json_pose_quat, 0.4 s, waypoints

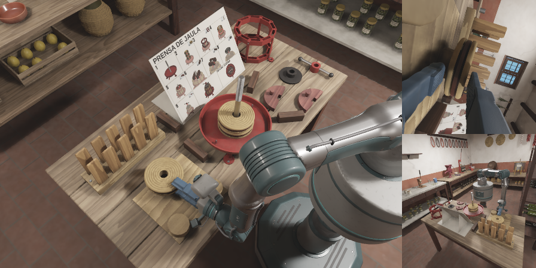R 506 381 79, 100 2 -8, 8 0 100, 43. Base. Camera 171 669 1029, 35 -43 -83, -79 -62 -1
{"arm": {"position": [0.506, 0.381, 0.079], "rotation": [0.474, 0.517, 0.525, 0.482], "gripper": 0.043}, "base": [0.000, 0.000, 0.000]}

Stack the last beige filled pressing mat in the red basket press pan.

{"arm": {"position": [0.511, 0.380, 0.080], "rotation": [0.474, 0.517, 0.525, 0.483]}}
